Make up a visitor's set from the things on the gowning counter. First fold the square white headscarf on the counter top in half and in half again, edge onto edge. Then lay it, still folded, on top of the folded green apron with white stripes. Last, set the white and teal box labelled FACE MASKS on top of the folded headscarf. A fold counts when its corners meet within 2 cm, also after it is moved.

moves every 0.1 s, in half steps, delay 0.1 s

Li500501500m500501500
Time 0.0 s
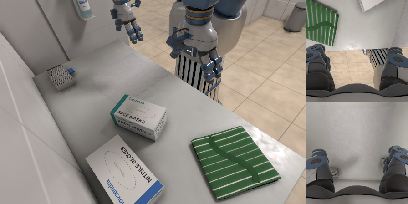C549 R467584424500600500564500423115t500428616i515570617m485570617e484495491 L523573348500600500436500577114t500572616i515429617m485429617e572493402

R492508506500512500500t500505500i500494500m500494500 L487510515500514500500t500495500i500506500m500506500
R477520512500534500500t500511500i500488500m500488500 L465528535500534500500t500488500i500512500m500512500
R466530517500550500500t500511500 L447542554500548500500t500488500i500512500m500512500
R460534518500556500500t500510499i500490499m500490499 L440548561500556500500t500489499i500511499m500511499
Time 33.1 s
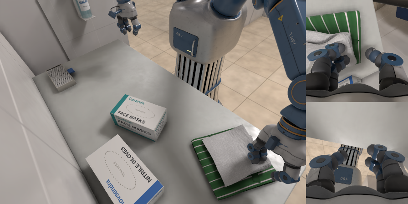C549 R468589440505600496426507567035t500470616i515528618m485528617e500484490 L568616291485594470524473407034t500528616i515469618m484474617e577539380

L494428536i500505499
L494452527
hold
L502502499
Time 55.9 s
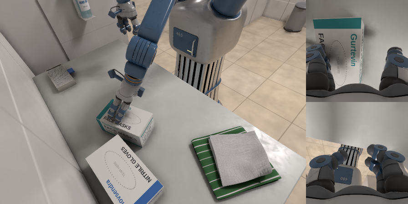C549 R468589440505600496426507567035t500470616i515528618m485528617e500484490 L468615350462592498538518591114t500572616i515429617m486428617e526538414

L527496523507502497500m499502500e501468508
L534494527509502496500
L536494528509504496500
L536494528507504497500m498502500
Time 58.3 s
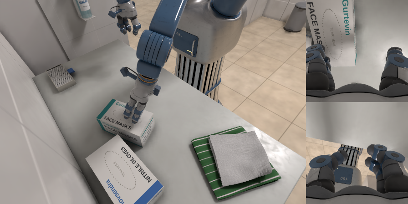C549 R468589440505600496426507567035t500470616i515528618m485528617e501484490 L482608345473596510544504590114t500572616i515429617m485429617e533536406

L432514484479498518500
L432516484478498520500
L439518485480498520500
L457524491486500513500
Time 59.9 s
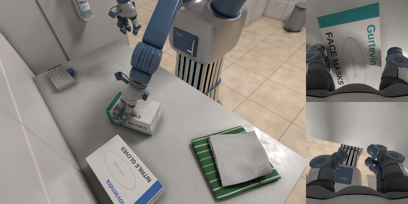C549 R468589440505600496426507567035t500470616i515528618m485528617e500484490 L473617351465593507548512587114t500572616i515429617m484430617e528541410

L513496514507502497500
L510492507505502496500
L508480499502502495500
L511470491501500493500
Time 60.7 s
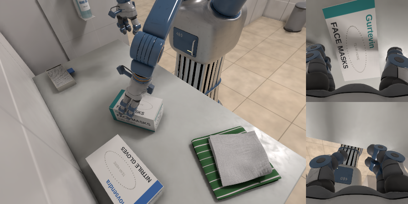C549 R468589440505600496426507567035t500470616i515528618m485528617e500484490 L479609350474596513548502587114t500572616i515429617m485430618e530537408

hold
L502498499
hold
hold
L494520507500496500500
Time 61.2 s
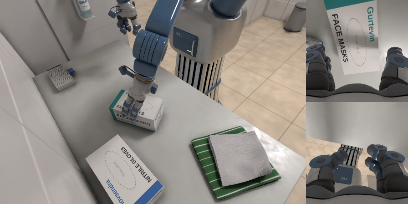C549 R468589440505600496426507567035t500470616i515528618m485528617e500484490 L482608348475596512547501588114t500572616i515429617m485430618e531537407

L487540510500492500500
L487544510
L492534506500498500500e490536507
L495518504e492526506
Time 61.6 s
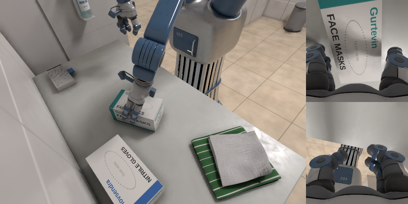C549 R468589440505600496426507567035t500470616i515528618m485528617e501484490 L480615350475596511544501590114t500572616i515429617m485430618e530541408

hold
L500498500
hold
Lt500498500i500503500m500503499
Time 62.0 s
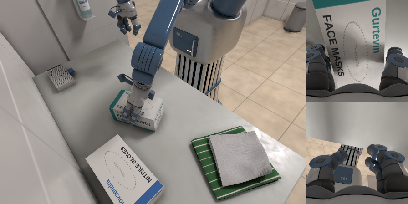C549 R468589440505600496426507567035t500470616i515528618m485528617e501484490 L479617350475596511543501590114t500572616i515429617m485430618e529544409

Lt500495500i500506500m500505499
Lt500495500i500505500m500504499
Lt500495500i500504500m500504500
Lt500495500i500504500m500505500
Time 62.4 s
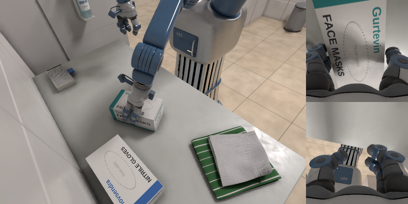C549 R468589440505600496426507567035t500470616i515528618m485528617e501484490 L479618350475596511543501590110t500567616i515434618m485435617e529544409

Lt500495500i500504500m500505500
Lt500495500i500504500m500505500
Lt500496500i500504500m500504500
Lt500501500i500499500m500505500
Lt500499500i500501500m500501500
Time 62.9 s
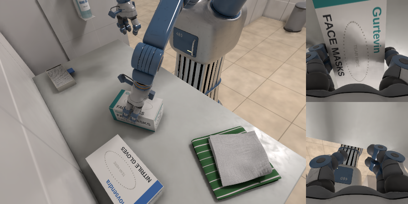C549 R468589440505600496426507567035t500470616i515528618m485528617e501484490 L479618350475596511543501590099t500562616i515439618m485440617e529544409

Lt500494501i500503501m500503501
Lt500489501i500507501m500506501
Lt500489502i500508502m500508502
Lt500490501i500509501m500509501
Lt500491501i500510501m500510501
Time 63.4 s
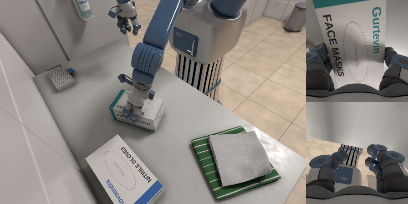C549 R468589440505600496426507567035t500470616i515528618m485528617e501484490 L479618350475596511543501590095t500558616i515439618m484441618e529544409

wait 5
L502496499
hold
hold
hold
L501470502
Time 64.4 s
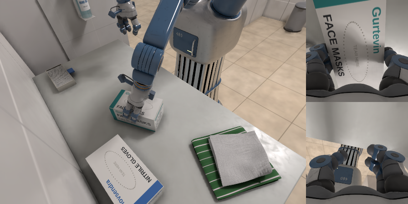C549 R468589440505600496426507567035t500470616i515528618m485528617e501484490 L479617350475596511543501590094t500558616i515440618m484442618e529544409

L503442501
L509420496500502500500
L524414490
L554432474500494500500
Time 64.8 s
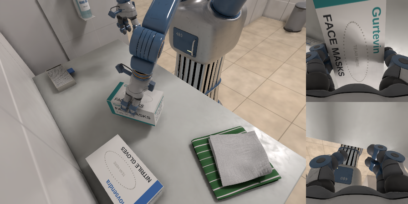C549 R468589440505600496426507567035t500470616i515528618m485528617e501484490 L480604349475596512544501590094t500558616i515440618m484442618e529537410

L581460460500486500500
L593482453500484500500
L598494449500484500500
L598498449500486500500
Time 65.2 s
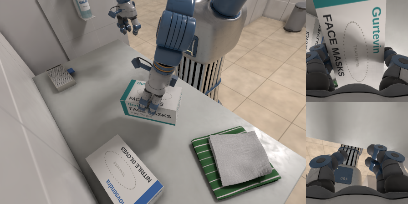C549 R468589440505600496426507567035t500470616i515528618m485528617e500484490 L498597340474596509535501594094t500558616i515440618m484442618e533527408

L598498450500486500500
L599498452500484500500
L598496450500484500500
L598496449500484500500
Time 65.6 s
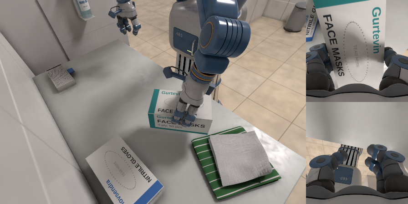C549 R468589440505600496426507567035t500470616i515528618m485528617e501484490 L519597329473596506524501597094t500558616i515440618m484442618e540525401

L598498449499486498500
L598498450499486498500
L595496452500484500500
L588496457500486500500
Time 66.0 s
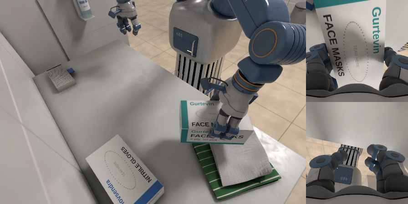C549 R468589440505600496426507567035t500470616i515528618m485528617e500484490 L541597318473596503513500599094t500558616i515440618m484442618e551527393

L575498463500488500500
L559498470500490500500
L543498479500494500500
L524498490
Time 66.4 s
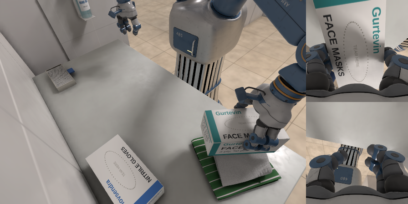C549 R468589440505600496426507567035t500470616i515528618m485528617e500484490 L556596310473596501505500600094t500558616i515440618m484442618e562530386

L507500497498498501500
hold
L499496503500500500500
hold
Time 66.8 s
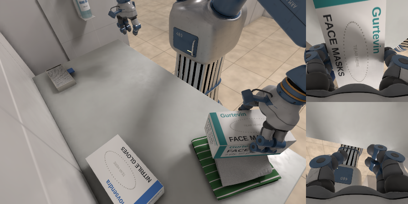C549 R468589440505600496426507567035t500470616i515528618m485528617e501484490 L558597309473596500503501600094t500558616i515440618m484442618e564531385

L503498501
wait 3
L500500500
hold
L501498502
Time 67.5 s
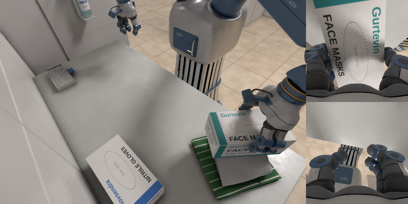C549 R468589440505600496426507567035t500470616i515528618m485528617e501484490 L558597309473596500504500600094t500558616i515440618m484442618e565531385

hold
hold
L500514496
L500530489
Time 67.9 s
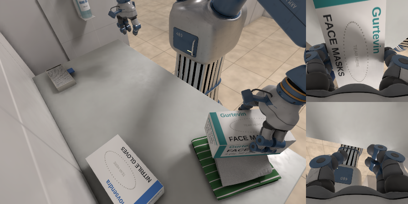C549 R468589440505600496426507567035t500470616i515528618m485528617e501484490 L558597309473596500504501600094t500558616i515440618m484442618e564531385

L501534487
L502532484
L501528487
L500526491
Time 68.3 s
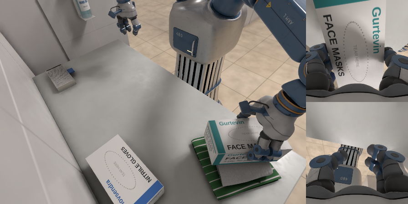C549 R468589440505600496426507567035t500470616i515528618m485528617e501484490 L558604306473596501504500600094t500558616i515440618m484442618e568539382

L500520496
L501518497
L502512499
L503510501
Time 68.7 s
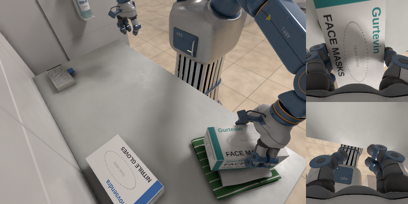C549 R468589440505600496426507567035t500470616i515528618m485528617e501484490 L558609305473596501504500600094t500558616i515440618m484442618e572544381

hold
hold
hold
L500500500t500494501i500506501m501506501
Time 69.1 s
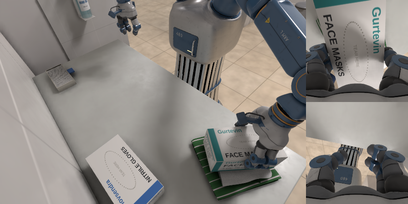C549 R468589440505600496426507567035t500470616i515528618m485528617e501484490 L558611305473596500504501600094t500558616i515440618m484442618e572545381

Lt500499500i500501500m500501500
Lt500501500i500499500m500499500
Lt500501500i500499500m500499500
Lt500502500i500498500m500498500
Lt500502500i500498500m500498500
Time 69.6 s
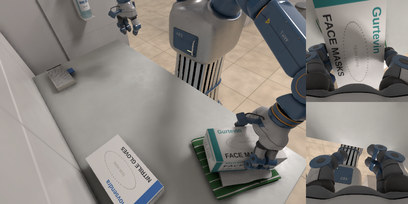C549 R468589440505600496426507567035t500470616i515528618m485528617e501484490 L558611305473596500504501600098t500560616i515438617m485440617e572545381

Lt500508500i500493500m500493500
Lt500512499i500492500m500490500
Li500494500
Lt500505500
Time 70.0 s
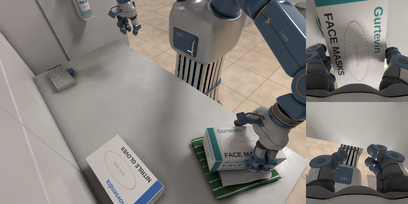C549 R468589440505600496426507567035t500470616i515528618m485528617e501484490 L558611305473596500504501600114t500569616i515431617m485432618e572545381

hold
hold
L503492501
L509468500
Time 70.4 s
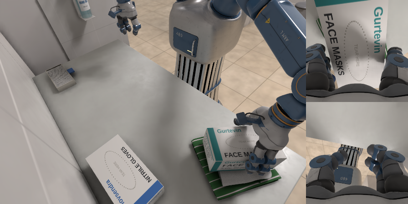C549 R468589440505600496426507567035t500470616i515528618m485528617e501484490 L558611305473596501504500600114t500572616i515430617m485429617e572545381

L514444507
L510428528500504500500
L497424554500508500500
L484434577500512500500
